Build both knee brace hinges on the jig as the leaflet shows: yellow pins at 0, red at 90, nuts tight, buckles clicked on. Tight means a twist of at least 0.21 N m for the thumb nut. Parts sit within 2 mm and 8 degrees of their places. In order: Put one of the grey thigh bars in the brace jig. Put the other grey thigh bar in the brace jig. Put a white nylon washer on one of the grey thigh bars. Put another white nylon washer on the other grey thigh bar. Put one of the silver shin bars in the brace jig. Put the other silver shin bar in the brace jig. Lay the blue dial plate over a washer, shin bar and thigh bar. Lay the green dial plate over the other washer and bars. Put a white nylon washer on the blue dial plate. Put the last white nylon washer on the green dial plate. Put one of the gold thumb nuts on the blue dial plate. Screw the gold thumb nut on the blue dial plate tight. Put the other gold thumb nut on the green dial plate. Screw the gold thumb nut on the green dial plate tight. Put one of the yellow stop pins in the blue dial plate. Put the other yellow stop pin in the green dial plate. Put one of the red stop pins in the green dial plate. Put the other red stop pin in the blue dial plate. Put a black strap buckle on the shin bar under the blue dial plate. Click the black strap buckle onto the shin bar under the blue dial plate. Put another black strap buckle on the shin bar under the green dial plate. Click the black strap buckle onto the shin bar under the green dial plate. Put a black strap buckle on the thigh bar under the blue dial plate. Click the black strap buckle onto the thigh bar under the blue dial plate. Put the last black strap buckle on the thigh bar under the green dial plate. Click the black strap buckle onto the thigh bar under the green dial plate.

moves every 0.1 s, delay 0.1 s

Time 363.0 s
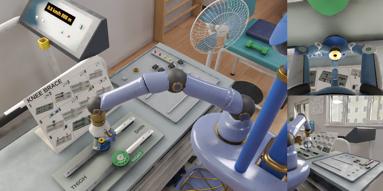C546 R452772436499600499403499476030t500477633i520511633m480512633e530686448

Rt500499499i499499499m501500499
Rt500501498i496498497m503499498
Rt500503497i494496495m506497496
Rt500505497i493496495m507496496
Rt500504498i493496496
hold
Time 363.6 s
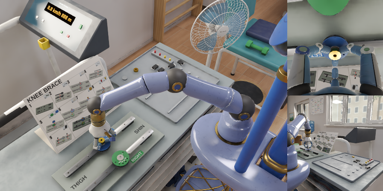C546 R452772436499600499403499476025t500479632i517510632m483510632e530686448

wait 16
R500499500500506500500
R500499500500521500500
R501499500500534500500
R501499500500539500500
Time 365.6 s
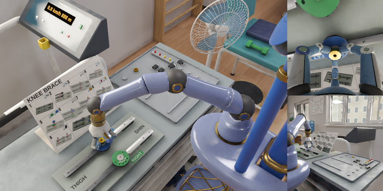C546 R452772437499600500400499497025t500479632i518510632m483510632e530686448

R500499500499540500500
R500499501499539500500
R501499500500539500500
R501499500500539500500
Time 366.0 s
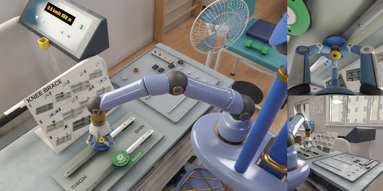C546 R453772436499600499416500554025t500479632i518509632m483510632e530686445

R500499500500539500500
R500499500500539500500
R500499500500539500500
R501499500500539500500
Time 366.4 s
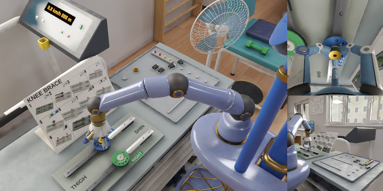C546 R453772436499600500461500592025t500479632i518509632m483510632e531686441

R501500500499539500500
R500499500499540500500
R500499500500540500500
R500499500500539500500
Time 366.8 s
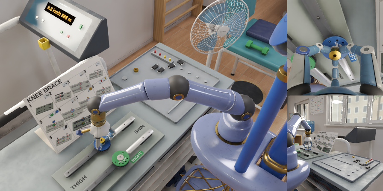C546 R454772435499600499520501598025t500479632i518509632m483510632e531686438

R501499500500539500500
R501499500500539500500
R500499500500540500500
R500499500500540500500
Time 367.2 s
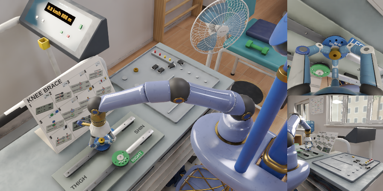C546 R453772435499600500572501570025t500479632i518509632m483510632e531686435

R500500500500539500500
R501500500500533500500
R501499500500518500500
hold
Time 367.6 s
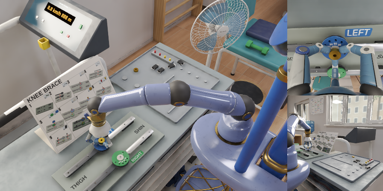C546 R453772434499600500597501525025t500479632i518509632m483510632e532687432

hold
R500500500500500500500i494498497m504497498
Rt500501499i497499499m502499499
Rt500499500i501500500m499500500
Rt500499500m499501500
Rt500498500i502501500m499501500
Rt500498500i502501500m498501500
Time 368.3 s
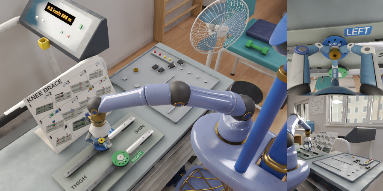C546 R453772434499600500597501523029t500477632i520510633m481511632e532687432

Rt500498500i502501500
Ri502501500
Ri501501500m499501500
Rm499501500
Ri500501500
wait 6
R500499500500495500500
R500499500500483500500
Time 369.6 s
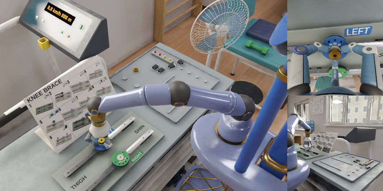C546 R453772434499600500597501523033t500475632i521512633m479512632e532687432

R500500501500473500500
R500500501500470500500
R500500500500470500500
R500499500500470500500
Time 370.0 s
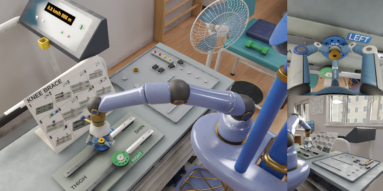C546 R453772435499600500584501555033t500475632i521512633m479512632e531687434

R500499500500470500500
R500500499500469500500
R500500500500470501500
R500500501500470501500
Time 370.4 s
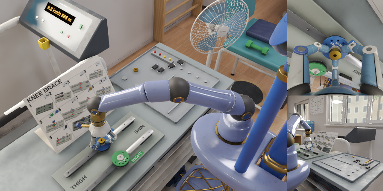C546 R453772435500600500550500587033t500475632i521512633m479512632e531687436

R501499500500470500500
R500499500500470500500
R500500500500469500500
R500500500500469500500
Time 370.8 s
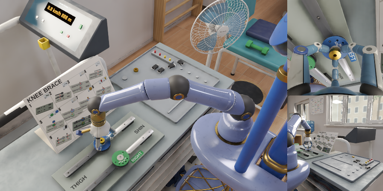C546 R454772435499600500506500600033t500475632i521512633m479512632e531686439

R500500500501470500500
R501499500501470500500
R501499500500470500500
R500500500500470500500
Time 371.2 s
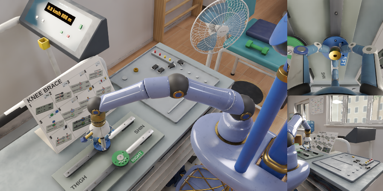C546 R454772436499600500460499592033t500475632i521512633m479512632e531686441

R500500501500470500500
R500500500500470500500
R500500501500470500500
R500500500500469500500
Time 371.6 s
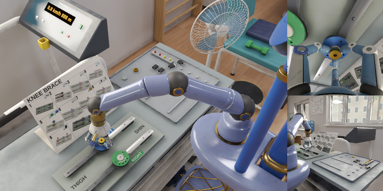C546 R453772436499600500424499565033t500475632i521512633m479512632e531685444

R500500500500469500500
R500499500500470500500
R500499500500470500500
R501500500501470500500
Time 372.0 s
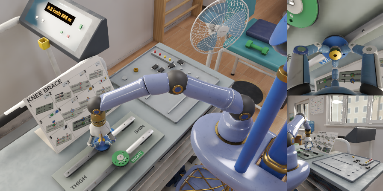C546 R453772437499600499403499523033t500475632i521512633m479512632e530686446

R501500500501470500500
R500499500500474500500
R500500500500486500500
R500500500
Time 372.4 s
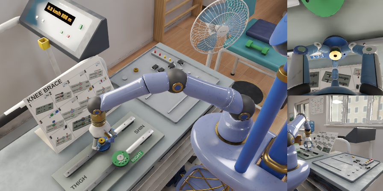C546 R452772437499600500402499480033t500475632i521512633m479512632e530686448

hold
hold
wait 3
Rt500505500i496498500m503498500
Rm504498500
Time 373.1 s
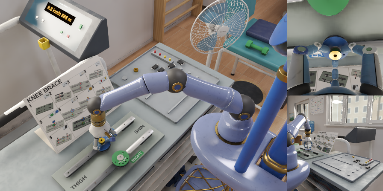C546 R452772436499600500403499476033t500475632i521512633m479512632e530686448

Ri496498500m504498500
Rt500499500i499500500m504498500
Rt500500499i498498498m502499499
Rt500502498i495497496m504497497
R500500500i495497497
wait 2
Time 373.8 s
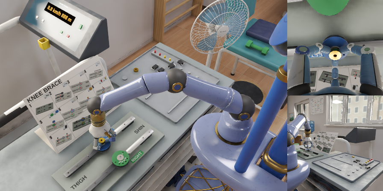C546 R452772436499600500403499476025t500479632i518510632m482510632e530686448

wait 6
Rt500503499i495497498
Ri495497497m504498497
hold
hold
Ri494497497
Rm505497498
hold
Rm505497497
hold
hold
hold
R500499501500506500500
R500499501500522500500
R500500500499535500500
R500499500499539500500
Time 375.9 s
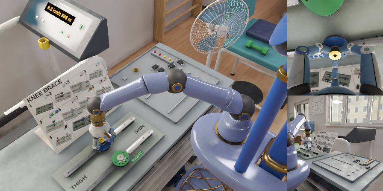C546 R452772437499600500400499491025t500479632i518510632m483510632e530686448

R501499500500539500500
R501500500500539500500
R500499500500539500500
R500499500500539500500
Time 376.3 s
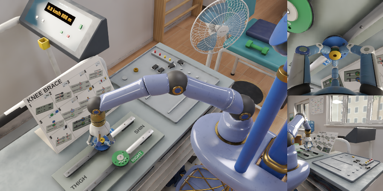C546 R453772436499600500413500549025t500479632i518509632m483510632e530686445

R501500500500539500500
R501499500500539500500
R501499500500540500500
R500500500500539500500
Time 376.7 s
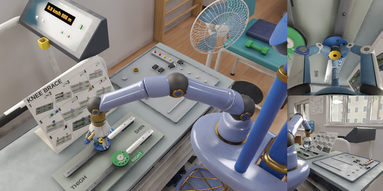C546 R454772436499600500455500589025t500479632i518509632m483510632e531686441

R501500500500539500500
R501499500500539500500
R501499500500539500500
R500500500500539500500
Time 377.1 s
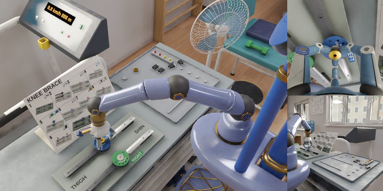C546 R454772435500600500513500599025t500479632i518509632m483510632e531686438

R500500500500539500500
R501499500500539501500
R501499500500539501500
R500500500500539500500
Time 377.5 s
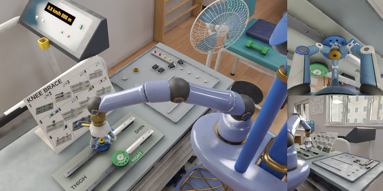C546 R454772435499600500567501575025t500479632i518509632m483510632e532686435

R500500500499540500500
R500499499499533500500
R500499499500518500500
R500500500
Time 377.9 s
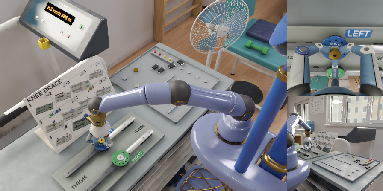C546 R453772434499600500596501528025t500479632i518509632m483510632e532687432

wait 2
R500500500500500500500t500502499i496499498m502498499
Rt500501500i499500500m501500500
Rt500499500i501500500m499500500
Rt500498500i501501500m499501500
Rt500497500i502501500m498501500
hold
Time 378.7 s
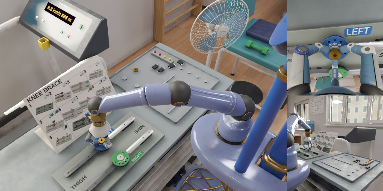C546 R453772434499600500597501523029t500477632i520510633m481511632e532687432

hold
Ri501501500m499501500
Rm499501500
Ri501501500m499501500
hold
Ri500501500m499500500
Ri500501500
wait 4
R500499500500495500500
R500499500500483500500
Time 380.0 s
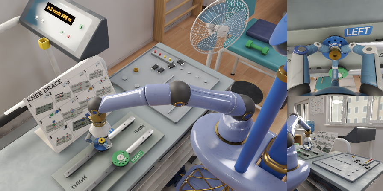C546 R453772434499600500597501523033t500475632i521512633m479512632e532687432

R500500501500474500500
R500500501500470500500
R500500500500469500500
R500500500500469500500
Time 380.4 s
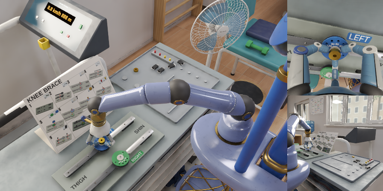C546 R453772435499600500584501554033t500475632i521512633m479512632e531687434

R501500500500470500500
R501499499500470500500
R500499500500470500500
R500499501500470500500
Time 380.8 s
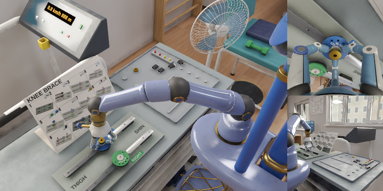C546 R454772435499600499551501586033t500475632i521512633m479512632e531686436

R500500500500469500500
R500500500500470501500
R500500500500470500500
R501499500500469500500
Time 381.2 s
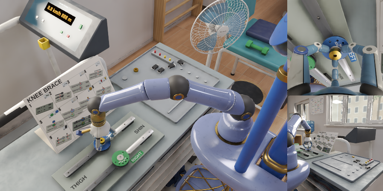C546 R454772435499600499507501600033t500475632i521512633m479512632e531686439

R500500500500469500500
R500500500500470500500
R500500500500470500500
R501499501500470500500
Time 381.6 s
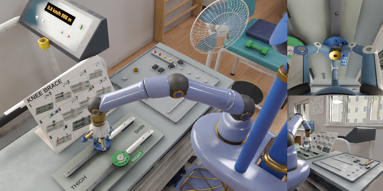C546 R454772436499600499461500592033t500475632i521512633m479512632e531686441

R501499501500470500500
R500500500500470500500
R499500500501469500500
R500500500501469500500
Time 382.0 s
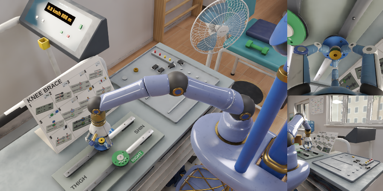C546 R454772436500600499424500565033t500475632i521512633m479512632e530686444

R500500500500470500500
R500499500500470500500
R500499500500470500500
R500500500500470500500
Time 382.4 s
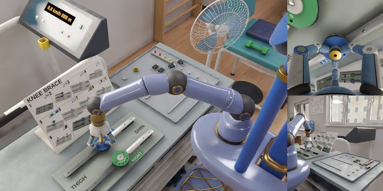C546 R453772437500600500403500523033t500475632i521512633m479512632e530686446

R500500500500470500500
R500500500500475500500
R500500500500486500500
hold
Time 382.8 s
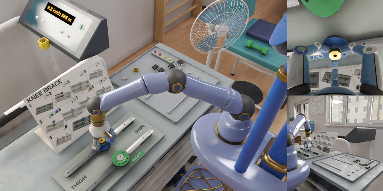C546 R452772436500600500402500480033t500475632i521512633m479512632e530687448

hold
hold
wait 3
Rt500505500i496498500m504498500
Ri496497500
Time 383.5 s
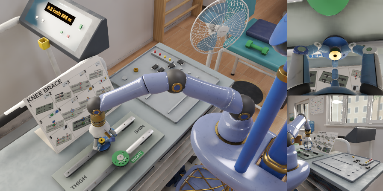C546 R452772437500600500403500477033t500475632i521512633m479512632e530687448

Ri496497500
Rt500498500i498499500
Rt500500499i497498498m502499499
Rt500503498i494497496m505497497
Rt500503498i495497496m504498497
Ri496498497m504498498
hold
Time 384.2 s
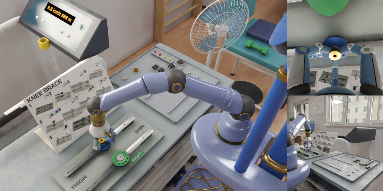C546 R452772436500600500403500477025t500479632i518510632m482510632e530687448

hold
hold
hold
hold
Ri495497498m504498498
hold
Rt500503499i495497497
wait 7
R501499501500506500500
R501499501500522500500
R500499500500535500500t500502499i496498498m503498498
R500499500500539500500i495498497m504497498
